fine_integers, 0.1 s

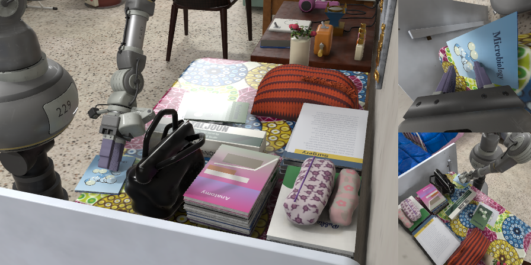R 309 -71 36, -1 -67 -74, 1 74 -67, 44. Camera 886 -980 769, -29 80 -52, 95 32 -4
30912,-7105,3620,-257,-29302,11237,4381

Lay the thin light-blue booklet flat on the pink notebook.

29917,-5398,4627,-38,-29133,11691,4505
